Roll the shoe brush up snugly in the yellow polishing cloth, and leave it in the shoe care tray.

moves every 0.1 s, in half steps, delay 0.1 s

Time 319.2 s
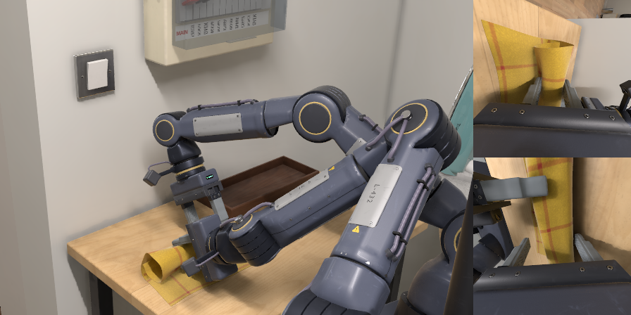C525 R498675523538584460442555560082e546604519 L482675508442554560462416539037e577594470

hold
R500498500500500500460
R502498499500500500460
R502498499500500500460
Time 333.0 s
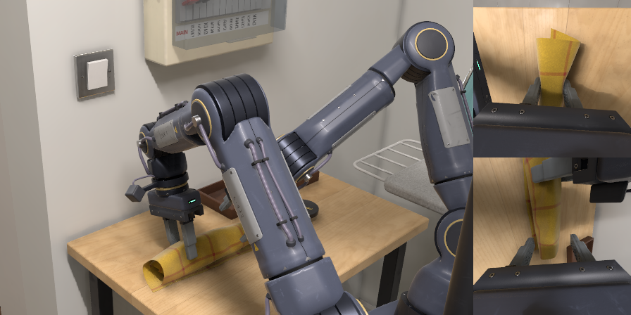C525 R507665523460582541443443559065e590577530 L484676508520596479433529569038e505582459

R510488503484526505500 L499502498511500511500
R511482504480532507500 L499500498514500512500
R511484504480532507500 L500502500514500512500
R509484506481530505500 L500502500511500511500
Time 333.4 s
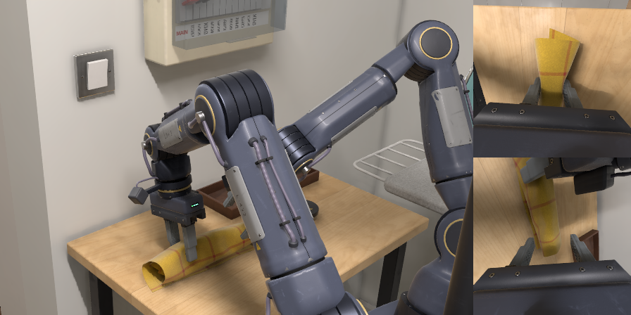C525 R509663523463585539455447572065e592576530 L484676508514598486432520570038e506579456

R509482506481530505500 L500502500511500511500
R509482506481530505500 L501500502511500511500
R509484506482530506500 L502500499510500510500
R508486504482532506500 L502502499509500508500
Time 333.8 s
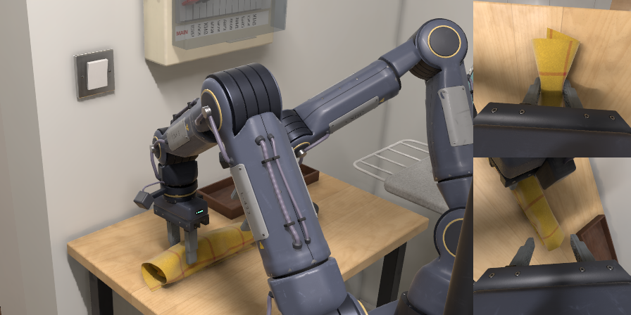C525 R511660525468589534475457587065e595575530 L484677508505600495431508572038e509576452

R510486503482530506500 L502502499508500507500
R508492501488518504500
R503496500496506501500 L502498499501500502500
hold
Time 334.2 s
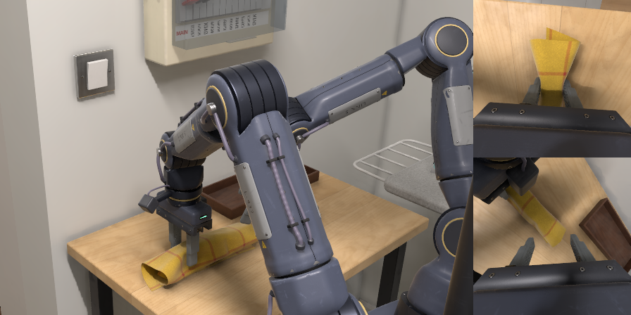C525 R512657526471591529494468594065e598574530 L484678508501600500430501572038e510574450

hold
hold
L500498497500500500520
hold
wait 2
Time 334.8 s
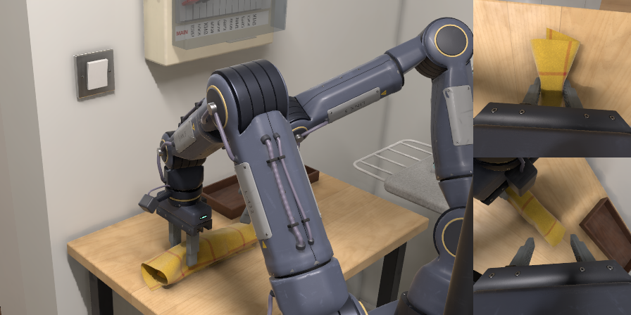C525 R512657526471591529494468595065e598574530 L484678508500600499430500572038e510574450

hold
hold
hold
R502498499494512502500 L500486500
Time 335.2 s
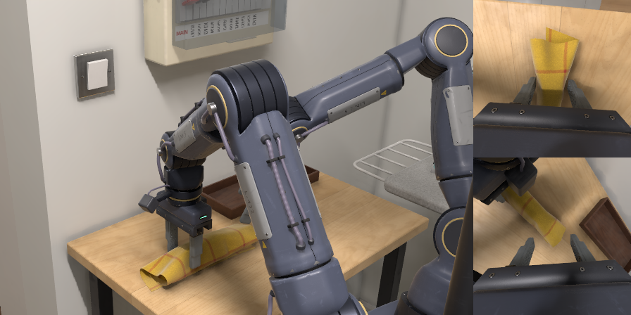C525 R512657526471591529494468595065e598574530 L484678508500600500430500572058e510574450

R500498500488528504500 L500470500
R497500500486536505500 L502460499
R496500498485536507500 L504462499
R496500501485536507500 L503464498
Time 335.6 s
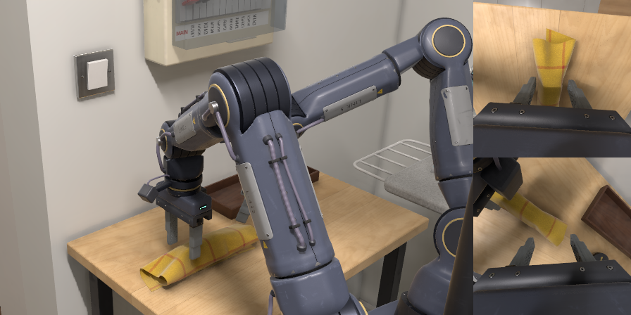C525 R511658526474593527514476596065e597575530 L484672508500600500430500572058e511572448

R496502501486536505500 L500468497
R494502499486536505500 L495470494
R494500499486536505500 L493472488
R494500499488536504500 L489472476
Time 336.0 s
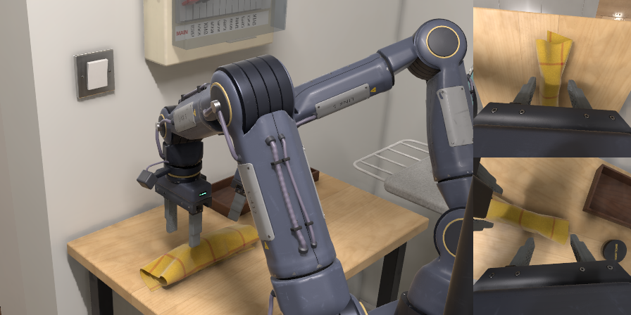C525 R510658526477594524541487590065e595575530 L483665508500600500430500572058e512571445

R493500498488538504500 L486472465
R494500495488538504500 L482476456
R495500496487538503500 L478476449
R494502495487536503500 L475476444e504488456
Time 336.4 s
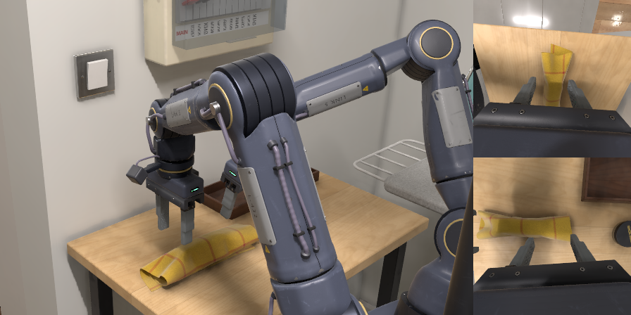C525 R509658526481596521565497576065e592576530 L479660500500600500430500572058e511568438

R494502495488536504500 L476476443e504488456
R494502495490538503500 L479476443e503490455
R494500495490538503500 L479478440
R491502494488536501500 L477480444
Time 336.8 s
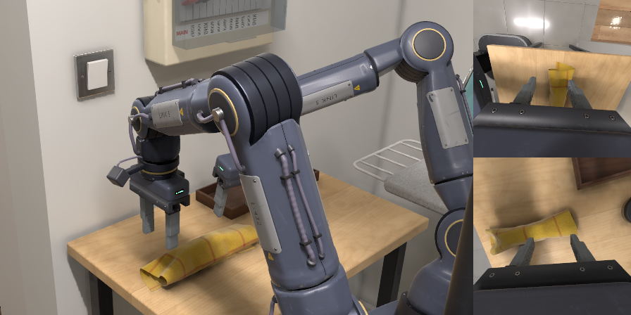C525 R507659525484597517583504555065e589576530 L474655488500600500430500572058e512566428

R489504496490536500500 L480480450
R490504493490538500500 L484484457
R493502490491538502500 L489488463
R493502490491538502500 L493488470
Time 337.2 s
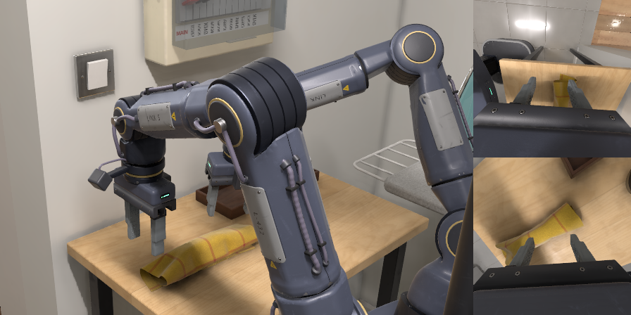C525 R504660524488598513595508529065e585578529 L470651478500600500430500572058e512565419

R491502492491538502500 L493488475
R488504491490538500500 L493490478
R488504491492538499500 L493490480
R490504490492538499500 L494490482
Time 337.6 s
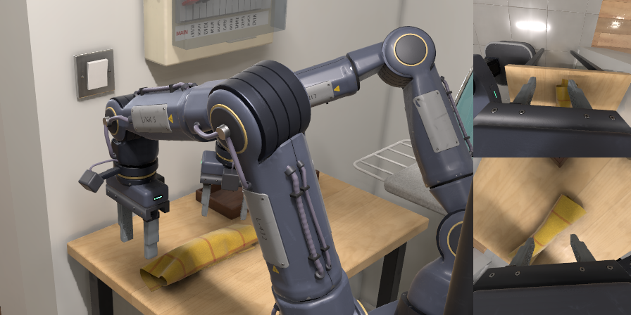C525 R502661522491599510600509500065e582579528 L468649473500600500430500572058e513565414

R490502490494536499500 L495488481
R488504491493538498500e477504487 L495488481
R487504490493538498500 L497490482
R487504490493538498500 L498492484
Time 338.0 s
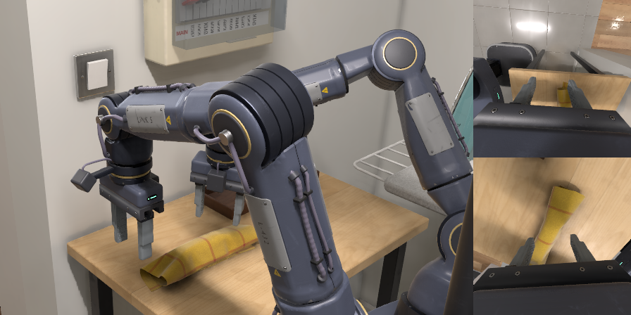C525 R499662520495600506595507471065e577580527 L466647469500600500430500572058e514565411

R487502490494538499500 L499494486
R486502491494538499500 L500494487
R487504490495538496500 L500496490
R486504488495538496500 L501496494
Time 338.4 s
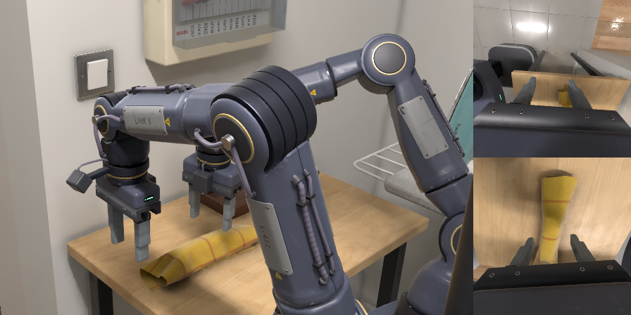C525 R495663518498600503583503445065e572581525 L465646466500600500430500572058e514565409

R483504488495538496500e475518504
R491502492496524498500e484516509 L502498499
hold
hold
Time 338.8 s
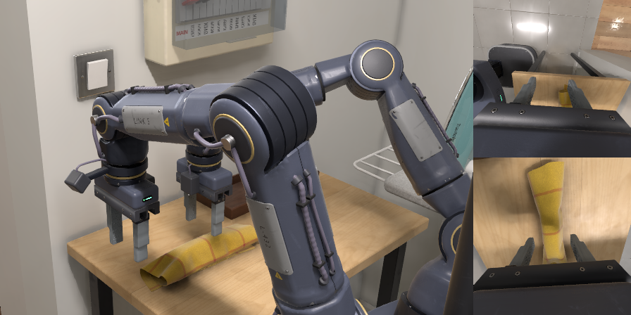C525 R493664516501600500569499428065e568584525 L465646465500600500430500572058e514564408

R502498499
R502500499
R502512499
R501524502
R501536502
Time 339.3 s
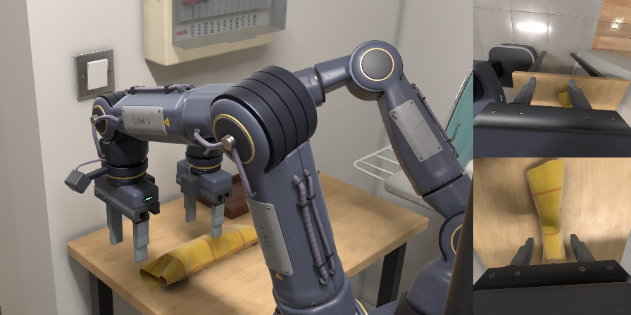C525 R492665516500600500570500428065e567585525 L465646465500600500430500572058e514565408

R503540500
R503542500
R502544499
R503542498
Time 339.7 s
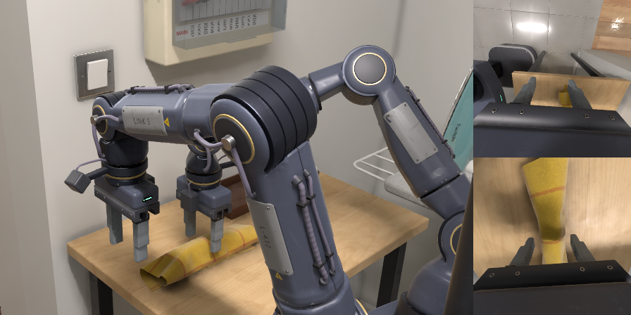C525 R492675516500600500570500428065e565587526 L465646465500600500430500572058e514565408

R502532499
R503518500
hold
R503500500
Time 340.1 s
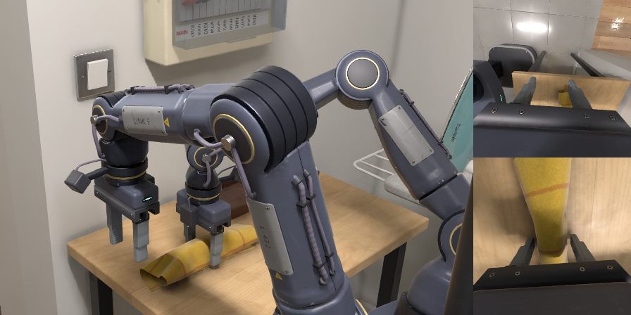C525 R492681516500600500570500428065e563590527 L465646465500600500430500572058e514565408

R502498499500500500492
hold
hold
hold
R503498500500500500492
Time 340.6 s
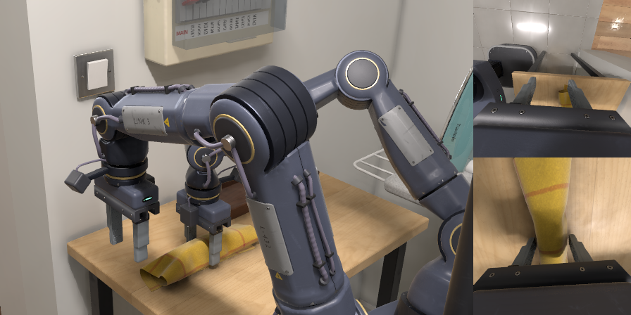C525 R492681516501600500570499428057e563590527 L465646465500600500430500572058e514565408

hold
R502500499500500500492
hold
R502498499501500502492
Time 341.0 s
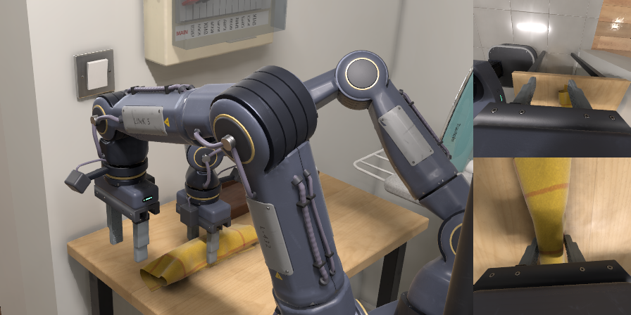C525 R492681516501600500570499428044e563590527 L465646465500600500430500572058e514565408

R503498500
R503498500500500500492
R503498500
hold
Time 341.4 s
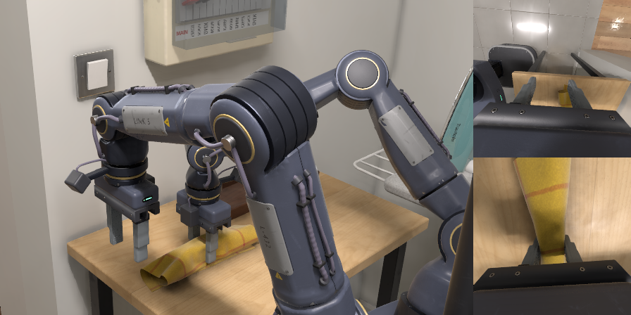C525 R492681516501600500570500428038e563590527 L465646465500600500430500572058e514565408

hold
hold
R503482500
R503466500
R501458502
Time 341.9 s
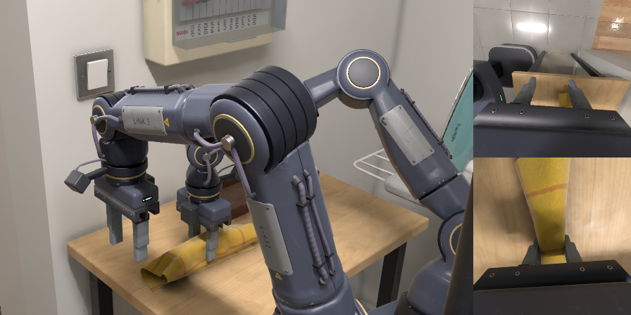C525 R493679516501600500570500428038e563589527 L465646465500600500430501572058e514565408

R501462502
R502466503
R505470504
R507472510
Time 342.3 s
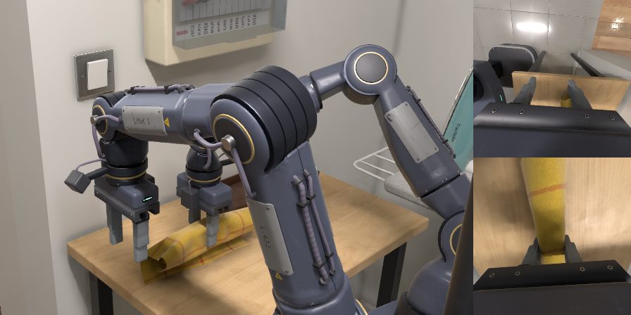C525 R493671517500600500570500428038e566587527 L465646465500600500430500572058e514565408

R511472517
R519474528
R527480535e526486508
R532482538
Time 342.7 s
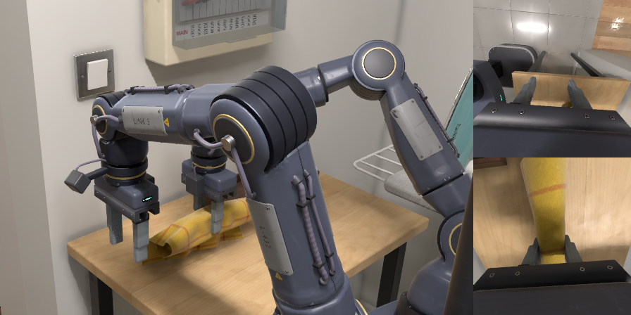C525 R495666521500600500570500428038e569585528 L465646465500600500430500572058e514565408

R533484540
R534484544
R534484547
R536490548
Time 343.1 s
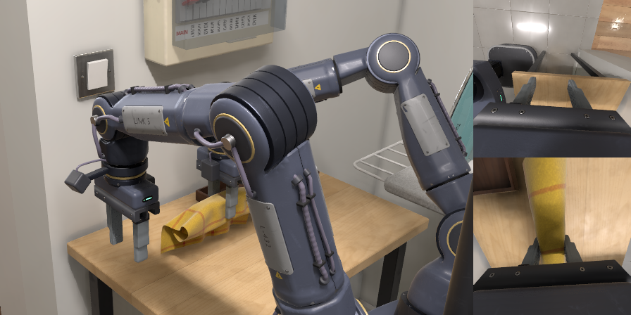C525 R502663531500600500570500428038e576582530 L465646465500600500430501572058e514564409

R542496551
R547500555
R552500558
R557498562
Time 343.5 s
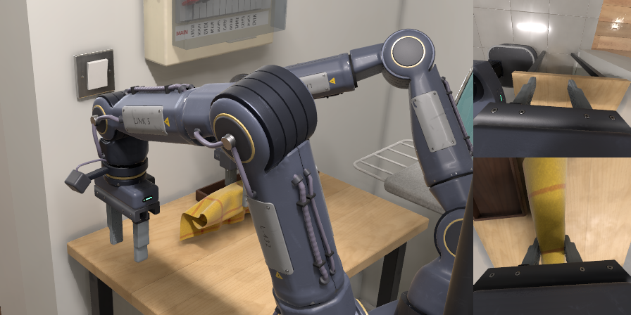C525 R511662542500600500570500428038e584581534 L465646465500600500430501572058e514564409

R557498562
R557498567e539496508
R553498570e533498507
R549498564
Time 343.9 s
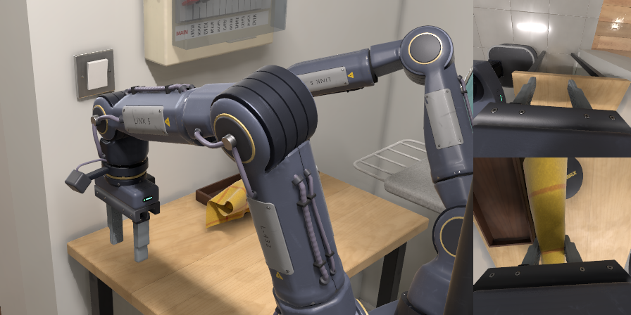C525 R523662556500600500570500428038e594580536 L465646465500600500430501572058e514564408

R545498559
R537496552
R530496545
R523498540
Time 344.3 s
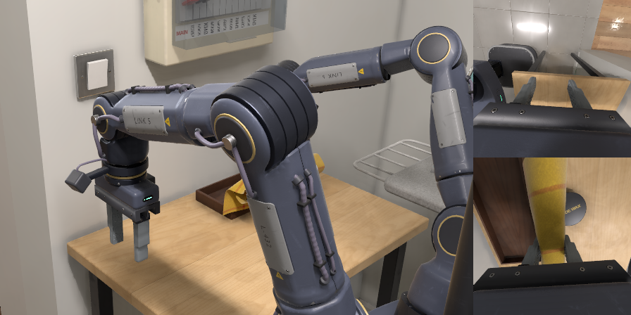C525 R532662569500600500570500428038e600580538 L465646465500600500430500572058e514564408

R518500534
R516500531
R514502532
R511504527
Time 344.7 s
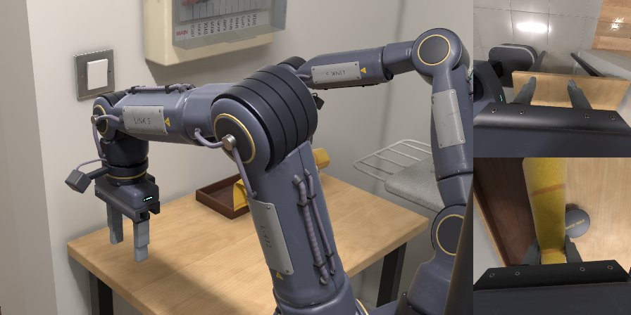C525 R536662577500600500570500428038e602582540 L465646465500600500430500572058e514564408

R508504524
R504504522
R501506517
R500504510
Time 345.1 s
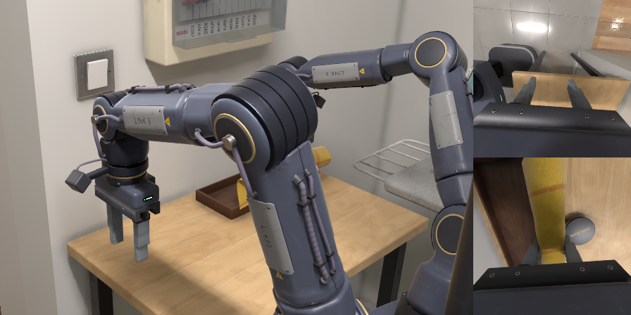C525 R537663582500600500570500428038e601583543 L465646465500600500430500572058e514564408

hold
hold
hold
hold
R494502505
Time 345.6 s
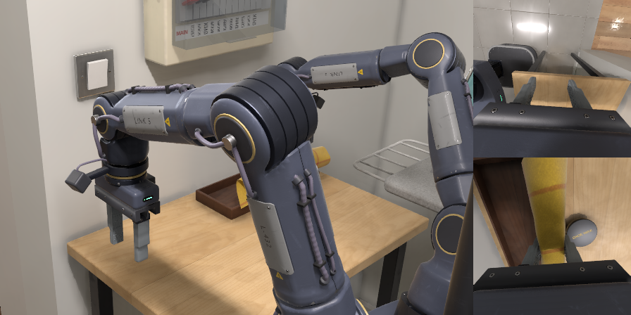C525 R537664583501600500570500428038e601584543 L465646465500600500430500572058e514564408

R485508514
R483512518
R483512518
R484512515
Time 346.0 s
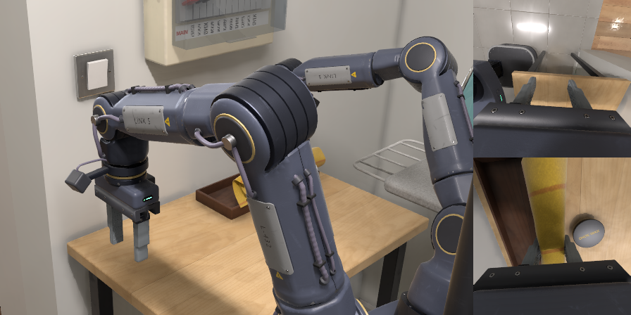C525 R534666586501600500570499428038e598587545 L465646466500600500430500572058e514564408

R483510513
R484508515
R485506514
R487506513
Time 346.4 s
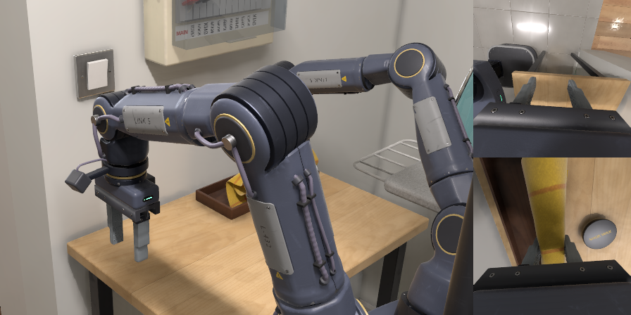C525 R530669590501600500570499428038e594591548 L465646465500600500430500572058e514564408

R487508510
R487510510
R490510510
R491510512
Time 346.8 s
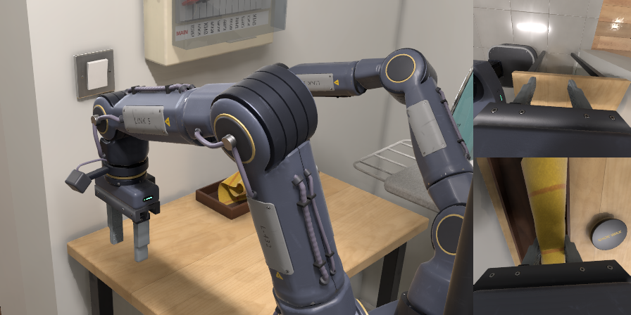C525 R527671592501600500570499428038e591594550 L465646465500600500430500572058e514564408

R492510509
R490512507
R492512509
R493512508
